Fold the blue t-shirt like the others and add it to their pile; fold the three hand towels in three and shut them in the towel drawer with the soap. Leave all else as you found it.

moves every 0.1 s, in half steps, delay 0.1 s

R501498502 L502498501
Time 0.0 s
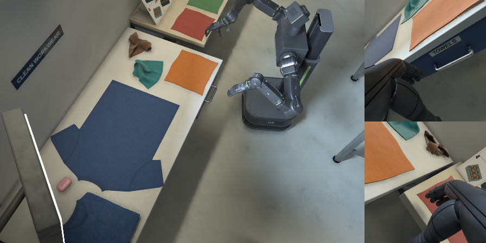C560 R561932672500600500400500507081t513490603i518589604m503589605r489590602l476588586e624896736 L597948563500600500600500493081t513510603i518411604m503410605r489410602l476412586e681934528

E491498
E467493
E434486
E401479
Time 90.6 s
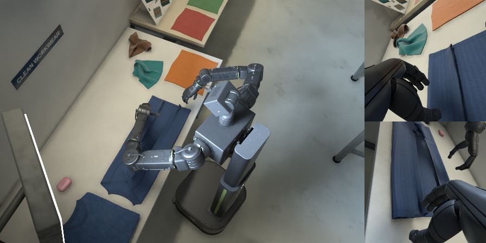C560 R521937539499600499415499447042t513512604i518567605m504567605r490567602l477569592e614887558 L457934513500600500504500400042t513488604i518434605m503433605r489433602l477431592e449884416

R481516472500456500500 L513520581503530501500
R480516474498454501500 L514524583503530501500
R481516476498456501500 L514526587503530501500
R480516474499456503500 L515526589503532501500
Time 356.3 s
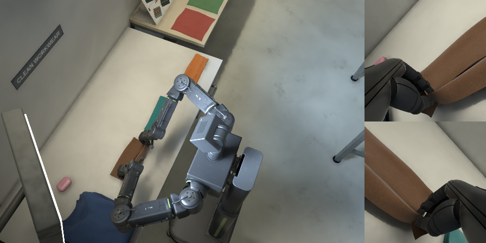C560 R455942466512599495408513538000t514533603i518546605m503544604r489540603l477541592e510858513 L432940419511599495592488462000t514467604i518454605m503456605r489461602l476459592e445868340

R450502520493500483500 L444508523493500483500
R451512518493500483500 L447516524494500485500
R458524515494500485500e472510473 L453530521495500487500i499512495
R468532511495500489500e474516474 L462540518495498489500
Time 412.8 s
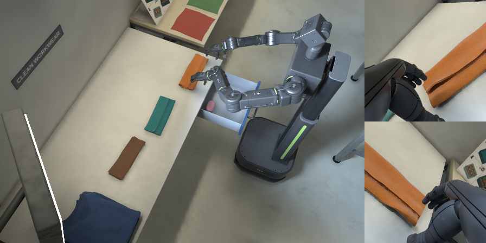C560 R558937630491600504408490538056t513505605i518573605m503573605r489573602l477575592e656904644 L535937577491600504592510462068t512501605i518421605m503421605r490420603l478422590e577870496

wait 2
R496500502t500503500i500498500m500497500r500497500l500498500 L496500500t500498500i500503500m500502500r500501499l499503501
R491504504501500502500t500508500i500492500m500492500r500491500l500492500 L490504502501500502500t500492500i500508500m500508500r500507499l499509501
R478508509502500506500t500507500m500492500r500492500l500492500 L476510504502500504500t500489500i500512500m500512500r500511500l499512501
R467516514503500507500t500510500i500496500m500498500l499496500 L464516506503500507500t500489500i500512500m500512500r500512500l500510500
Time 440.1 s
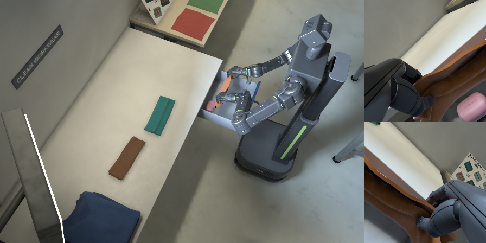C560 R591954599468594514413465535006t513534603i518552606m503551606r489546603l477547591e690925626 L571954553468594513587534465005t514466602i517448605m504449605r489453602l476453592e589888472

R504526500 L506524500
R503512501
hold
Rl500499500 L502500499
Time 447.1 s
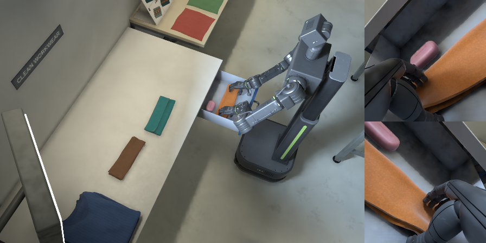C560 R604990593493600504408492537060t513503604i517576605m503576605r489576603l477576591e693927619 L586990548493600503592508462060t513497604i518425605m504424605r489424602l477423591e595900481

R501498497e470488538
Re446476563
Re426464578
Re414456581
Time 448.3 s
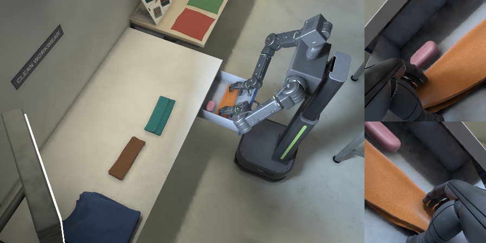C560 R604990593492600503408492537060t513503604i517575605m503576605r489576603l477576591e659909640 L586990548493600503592508462060t513497604i518425605m504424605r489424602l477423591e595900481

Re388422470
R502492506e416436474 L504492498
R504484505e451456490 L506484498
R505464502 L507464497
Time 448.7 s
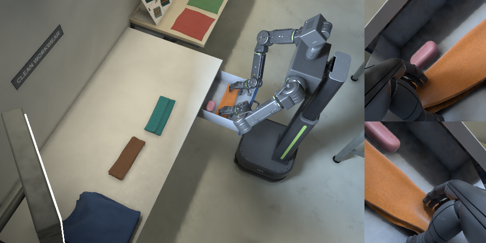C560 R604990593492600503408492537060t513503604i518575605m503576605r489576603l477576591e643898638 L586990548493600503592508462060t513497604i518425605m504424605r489424602l477423591e595900481

R506442500 L509444496
R505420502499500498500 L504422498e483462475
R502404504 L498404501e478452472
R491396510 L488394507e474446478
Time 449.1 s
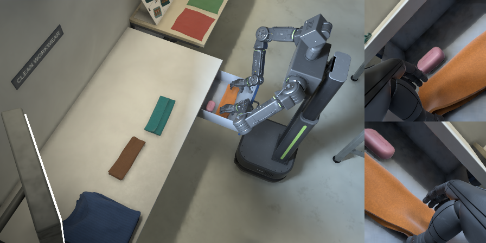C560 R605980593493600503408492538060t513503604i517575605m503576605r489576603l477576591e640892640 L586981547493600503592508462060t513497604i518425605m504424605r489424602l477423591e594897477

R481392516 L480390515e473446483
R470394521 L470390517e474444485
R464396523 L462390518e473440487
R460398525 L457390516
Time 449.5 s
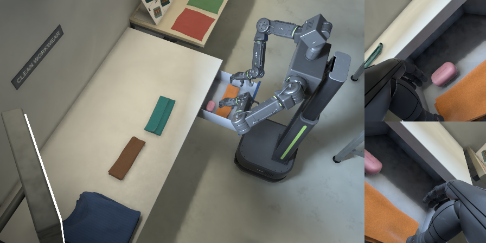C560 R602964596493600503408493538060t513503604i518575605m503576605r489576603l477576591e639881647 L583964549493600503592508462060t513497604i518425605m504424605r489424602l477423591e589889474

R457396526501500502500e499420530 L455392516
R456398529e503420529 L453394517501500502500
R455398532e506420526 L449398519
R456406531501500502500e509428522 L447406519
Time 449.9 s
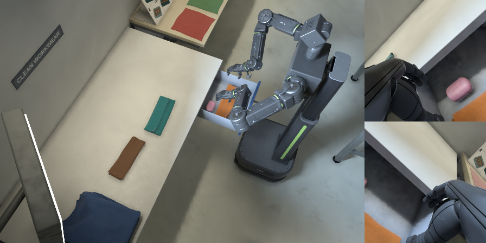C560 R595948600493600503408492538060t513503604i517575605m503576605r489576603l477576591e639869652 L575947552493600503592508462060t513497604i518425605m504424605r489424602l477423591e586879472

R459414527e510434520 L447416518501500502500
R466430523501500502500 L455434512
R474450515501500502500 L466454507
R484468509 L482472503499500503500
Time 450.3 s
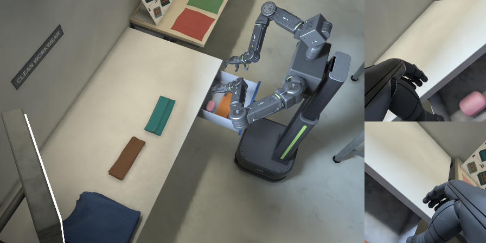C560 R588935605492600503408491537060t513503604i518575605m503576605r489576603l477576591e640858655 L567934554492600504592509462060t513497604i518425605m504424605r489424602l477423591e584871471

hold
hold
hold
hold
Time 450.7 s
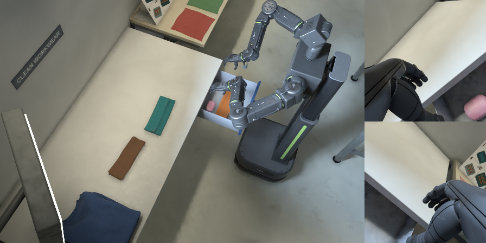C560 R586932605492600503408491538060t513503604i518575605m503576605r489576603l477576591e641855656 L565932555491600503592509462060t513497604i518425605m504424605r489424602l477423591e583870471

hold
B500503500
B501509500
B501518500
B502527500
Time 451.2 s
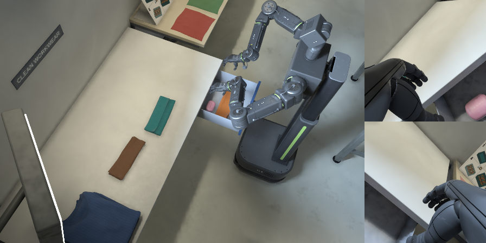C560 R586932604491600503408491538060t513503604i518575605m503576605r489576603l477576591e640855655 L564932553491600503592510462060t513497604i518425605m504424605r489424602l477423591e582870470

L497500493 B502535500
B503543500
B503549500
B504555501
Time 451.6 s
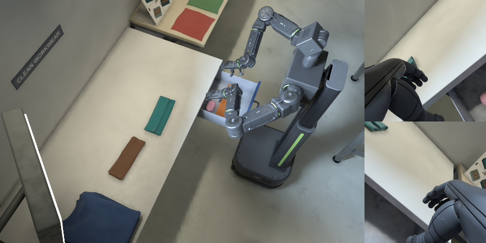C560 R578932589492600503408491538060t513503604i518575605m503576605r489576603l477576591e634855642 L557932538491600503592509462060t513497604i518425605m504424605r489424602l477423591e576870457

B504559501
B505563500
B505565500
B504567500
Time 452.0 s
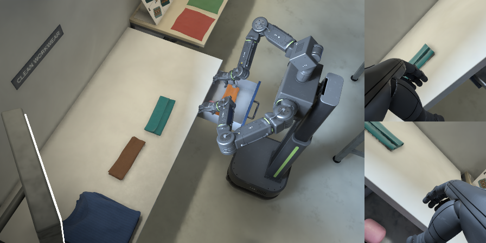C560 R567932565492600503408491538060t513503604i518575605m503576605r489576603l477576591e622855619 L545932515491600503592509462060t513497604i518425605m504424605r489424602l477423591e565870434

B504567501
B505566501
B505563500
R501500502 B504560500
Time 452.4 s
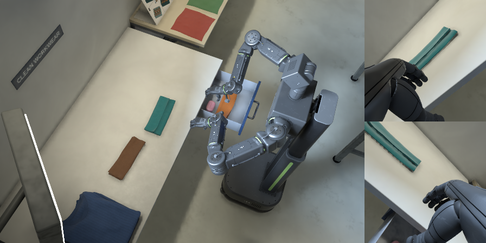C560 R554932539492600504408491537060t513503604i518575605m503576605r489576603l477576591e609855593 L533932488491600503592510463060t513497604i518425605m504424605r489424602l477423591e552870408

B503555500
B503550500
B503543500
B503536500
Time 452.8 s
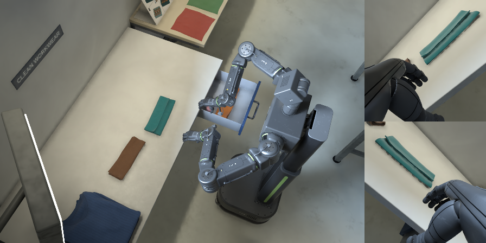C560 R544932518492600504408491537060t513503604i518575605m503576605r489576603l477576591e599855572 L522932467491600503592510463060t513497604i518425605m504424605r489424602l477423591e542870387

L503498503500500500500 B502528500
L504498505 B501520500
B501511501
B503504500
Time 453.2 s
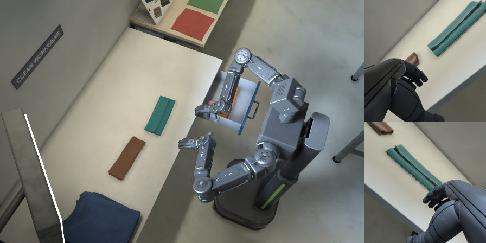C560 R539932508492600504408491537060t513503604i518575605m503576605r489576603l477576591e594855560 L517932458491600504592509463060t513497604i518425605m504424605r489424602l477423591e536870375

B510502500
B521504500
B533506500
B542508500
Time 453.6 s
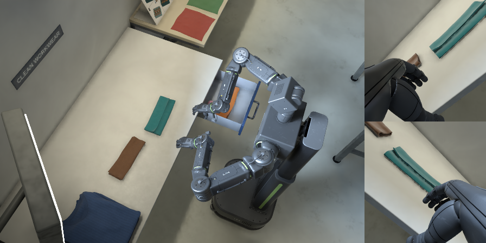C560 R534932510491600503408490537060t513503604i518575605m503576605r489576603l477576591e588856560 L512931459491600503592510463060t513497604i518425605m504424605r489424602l477423591e531870375

B547510500
B548510500
B546509501
B541508501
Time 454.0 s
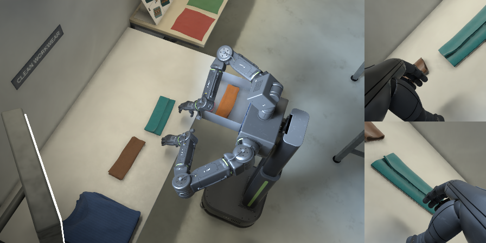C560 R512933513492600503408491537060t513503604i518575605m503576605r489576603l477576591e569856564 L491932463491600503592509463060t513497604i518425605m504424605r489424602l477423591e512870379

B532507500
B521504500
hold
hold
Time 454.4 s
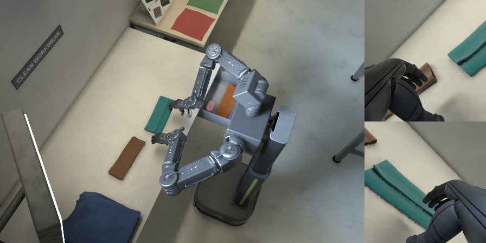C560 R500933515492600503408491537060t513503604i518575605m503576605r489576603l477576591e555855566 L479932465492600503592509463060t513497604i518425605m504424605r489424602l477423591e498870381

hold
R500500506t500507500i500495500m500494500r501495500l500495500 L500500506t500493500i500505500m500506500r500505500l500504501 B501500500
R491508515t500512500i500489500m500489500r501490500l500489500 L493508514t500487500i500511500m500511500r500511500l500510501
R484512530501498502500t500512500i500489500m500488500r500489500 L488514529501498502500t500487500i500512500m500512500r500512500l500512501
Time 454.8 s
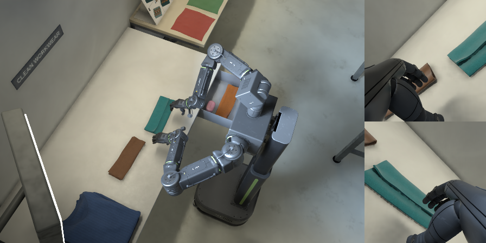C560 R501932515491600504408491537058t513505604i517574605m503574605r489575603l477574592e554855567 L480932465491600503592510463058t513496604i518426605m504426605r489425602l477424591e498870382

R482516542501498504500t500503500i500499500m500499500r500494499l499497499 L487518542501498504500t500496500i500502500m500501500r500506500l500506500
R482518557503498507500t501509499i500496500m500498500r500495499l499499499 L489520558503498507500t501490499i500504499m500502499r500504500l500504500
R476522568503498507500t500502500m500497500 L485524571503498507500t500498500i500503500m500503500
R470528577503498507500t500504500m500497500r500498500e529506523 L481526577503498507500t500496500i500504500m500503500
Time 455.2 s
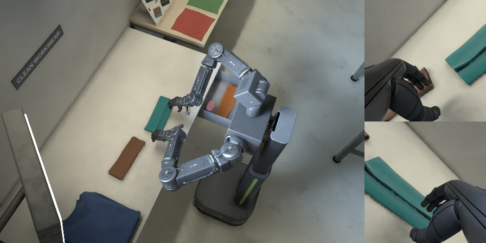C560 R497935522489599504407489536036t513517604i517565606m503566605r490564602l477565592e557856569 L477935472489599504593512464035t513482604i518436605m504434605r489436602l477435592e496872387

R469530579501496508500t499498501 L479528575503496507500t499502500i500501500
R472532580501496508500t500499500m500499500e535526523 L477526576504496509500t500502500m500501500e493524578
R473530578504496509500e537534522 L479526575504496509500e495524579
R473526573504498509500 L482526572506498509500e498520576
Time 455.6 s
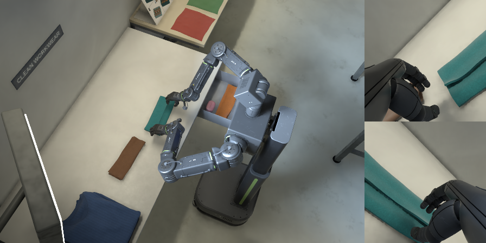C560 R492940535486599505407485534033t513517605i517562606m503563605r490562602l477564591e562858572 L473940484485599505593515466033t513483604i518438605m504437605r489437602l477436592e494877399

R475524566503498507500 L484524567505498507500e502522570
R479518549502498506500 L486520551
R484514535 L489514537501498504500
R490506519501500504500 L493506520
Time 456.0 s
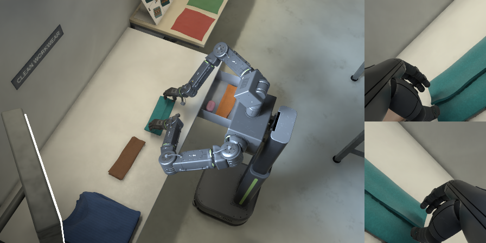C560 R488944544482598506407481533033t513517604i517562606m503562605r490562602l477564591e566862575 L470943493482598506593519467033t513484604i518438605m504438605r489437602l477436592e494880410

L497502510
hold
hold
hold
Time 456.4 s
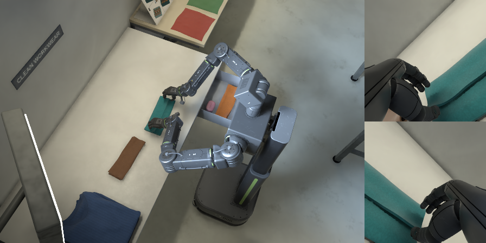C560 R487945547481598506408480533033t513517604i517562606m503562605r490562602l477564591e566863575 L469944496481598506593520468033t513484604i518438605m504438605r489437602l477436592e495881413

hold
hold
R502498495
hold
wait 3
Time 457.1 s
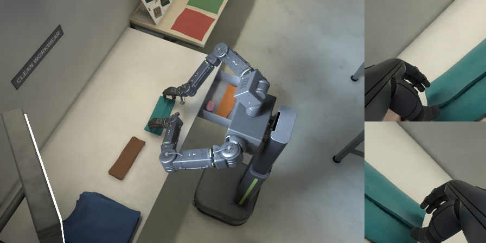C560 R487944546481598506408480533033t513517604i517562605m503562605r490562602l477564591e566863575 L469944496481598506593520468033t513484604i518438605m504438605r489437602l477436592e495881414

R500504500 L499502498
R498508501 L495508498501500502500
R492516501 L489518500
R488524503501500502500 L483528500
R484530502 L481534501501502504500
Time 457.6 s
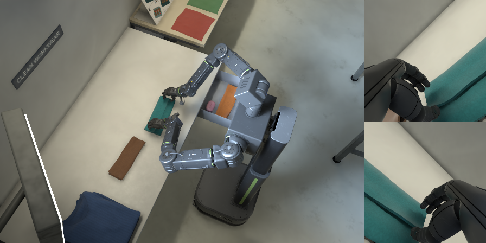C560 R486946547481598506408480533033t513517604i517562605m503562605r490562602l477564591e566864574 L468946496481598506592520468033t513484604i518438605m504438605r489437602l477436592e495882414

R486532502 L480536499
R487526501501500502500 L485530500
R490520502 L488522498503500501500
L494512500
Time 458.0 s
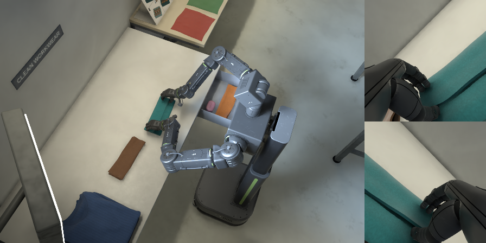C560 R483951547480598507408479533033t513517604i517562606m503562605r490562602l477564591e564868572 L465951497480598507592521467033t513484604i518438605m504438605r489437602l477436592e496884415

Lr500502500
Lt500494500i500502500m500501500r500505500l500505500
Lt501489498i500505499m500503499
Lt501486497i500507499m500504499
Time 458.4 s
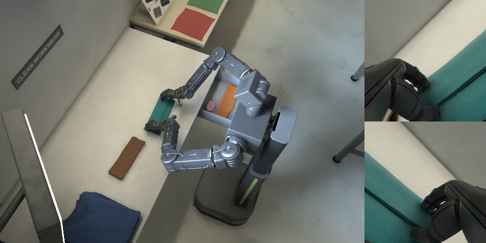C560 R483952548480598507408479533033t513517604i517562606m503562605r490562602l477564591e563869572 L464952497480598508592522468030t513481604i518439605m504438605r489441602l477439592e496885415

Lt500492499i500505500r500503500l500503500
Lt500499500i500502500m500502500r500503500l500503500
Rt500500501 Lt499503501r500504500l500503500
L501500497m500502500l500503500
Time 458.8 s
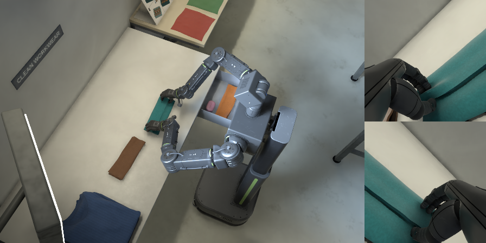C560 R483952548480598507408479533033t513517604i517562606m503562605r490562602l477564591e563869572 L464953497480598508592522468017t513473603i518444605m504441604r489444602l477443592e496885415

Lt500503501i500499500
Lt500503501i500499501m500501501
R502502499 Lr500501500
hold
Rt499499499 L502502499m500501500r500502500l500501500
Ll500502500
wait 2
Ri500499500l500499500
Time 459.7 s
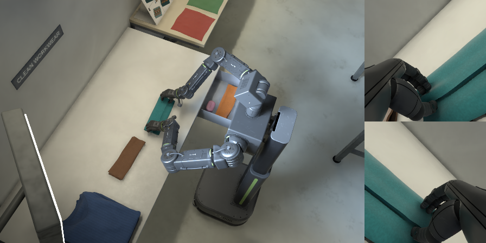C560 R483952548480598507408479533033t513517604i517562606m503562605r490562602l477564591e563869572 L464953497480598508592522468020t513476604i518443605m504443605r489448602l477447592e497886415

Rt500504500i500494500m500495500r500496500l500494500 Lt500496499i500503499m500502499
Lt501489497i500507498m500504498
Ri500494500m500495500r500495500l500495500 Lt501483494i500510497m500506498
Rt500503501m500496500r500496500 Lt501485495
Rt500503501 Li500507498m500504499r500501500l500501500
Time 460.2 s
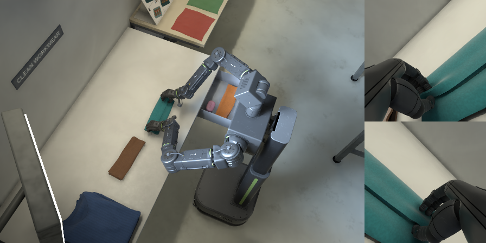C560 R483952548480598507408479533024t513520604i517556606m503557605r490558602l477558592e563869572 L464953497480598508592522468007t514467601i518448604m504446604r489449602l477447592e497886415

Rt500504500r500498500
Rt500508498i500493499m500497499r500493500l500494500 Lt500494498i499506499r500502500l500502500
Rt501515495i500489497m500494498r500492500l500492500 Lt500498500i499504500m500502500
R499502498 L499502498t500500501i500502500
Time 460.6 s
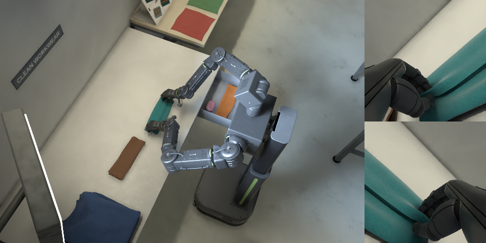C560 R483952548480598507408479533015t513526604i517552605m503554605r490552602l477554592e563869572 L464953497480598508592522468006t514466601i517448604m504447604r489450602l477449592e497886415

Rt500506498i500495498r500496500l500496500 Lt500501501m500502501r500502500l500501500
R501500497t500502500i500497500m500500501 L501500497t500502501i500501500l500502500
Rt500500501i500498500 Lt499503501r500502500
Rt500499501i500498500r500498500l500499500
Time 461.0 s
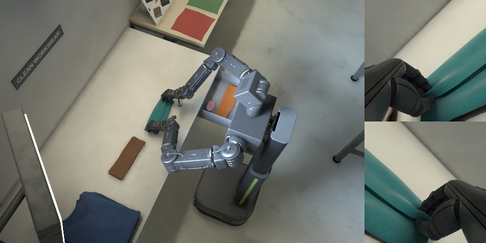C560 R483953548480598507408479533010t513528603i518550605m503551605r490548602l477549592e563869571 L464953497480598508592522468008t513468603i518449605m504448605r489452603l477450592e497886415

R500500500m500499500l500498500 L500502500t499502501
Rr500497500 Lt500502501i501500500
Rl500498500 Lr500501499l500501500
Rt499500500
Lr500501500
Lt499502500i499500500
Ri500499500
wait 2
Rt500502499i500497499m500499500 Lt500499500i500501500
Rt500509497i500494498m500497499 L501500497t501493498i500504499m500503499
R502502499t501516495i499491497m500495499 Lt501486495i500508497m500505498
Rt502519493i499489496m500495498 L501502497t502483494i500510497m500506498
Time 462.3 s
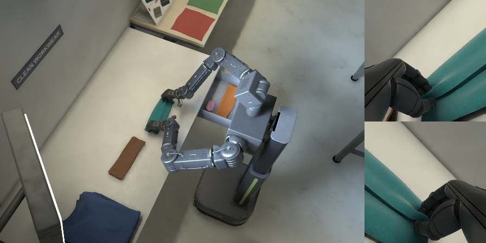C560 R482952548480598507408479533010t513527604i518549605m503550605r489545603l477546592e563869571 L464953497480598508592522468008t513470603i517449605m504449605r489453603l477452592e497886415

hold
R502500499t502517493i499488496m500495498r500498500l500499500
L502500499t501485493i499510496m500505498r500502500l500501500
Rl500498500 Lt501484493m500506498
Rt502518493r500498500
Ri500488495m501495498 L501502497
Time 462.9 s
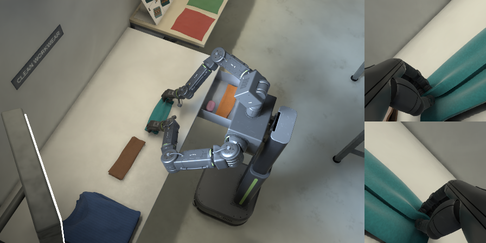C560 R482952547480598507408479533005t513530603i517548605m503547604r489543603l477545592e563869572 L464953497480598508592522468004t513467603i517450605m503451605r489454603l477453592e497886415

Rl500499500 Ll500501500
Rt502519493
R502502499
hold
Ri499487495
Rm500495498l500499500
hold
Rr500498499
Ri500486495 L500500500
R500498500t502519492 L500496500
R499490503 L498490501
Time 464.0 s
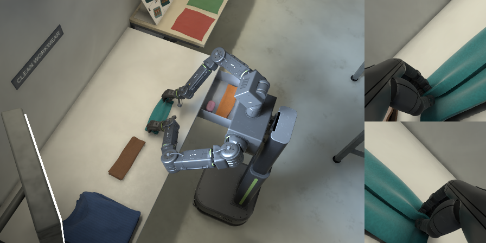C560 R482952547480598507408479533005t513530604i516548606m503547604r489542602l477542592e563869572 L464953497480598508592522467004t513467603i517450605m503451605r489454603l477454592e497886415

R497478503m500495498 L496480501497500499500
R495466504501500497500 L494468502
R494458502t502520492m501495498 L493458503i500510497
R494454500i500486495l500499500 L493456503499500498500
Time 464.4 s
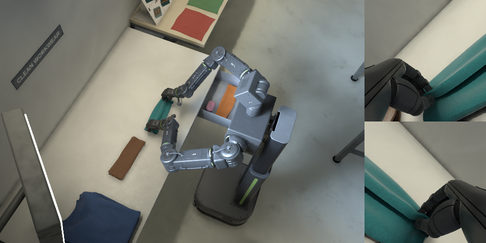C560 R482949548480598507408479533004t513530604i516547606m503546605r489541602l477542592e563868572 L463950497480598507592521467003t513467603i517450605m503452605r489455603l477454592e496885415

R494462500499500498500m501495498 L494464502
R496472501m500494498r500498500 L498474501499500498500i499511496r500501499
Rt502521492 L500484500499500498500
hold
